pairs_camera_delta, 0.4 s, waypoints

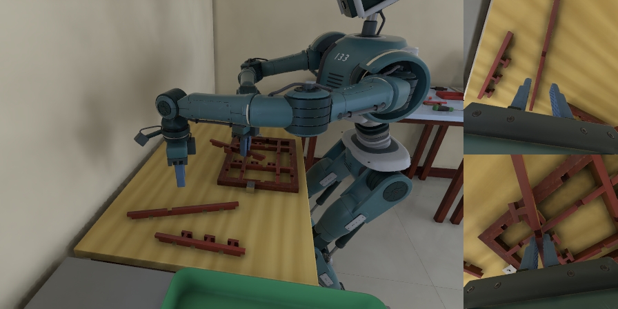R 47 -10 975, -1 87 50, 55 -41 73, 11. L -137 63 734, 0 86 50, -14 -50 85, 35. Base. Camera 548, 0 -86 -50

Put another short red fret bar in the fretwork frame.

R: position x=+75 y=+35 z=-53 rotation rx=-0.1 ry=-18.6 rz=-10.8 grip=-11 | L: position x=+0 y=+0 z=+0 | base forward=+0 left=+0 turn_left=+0.0
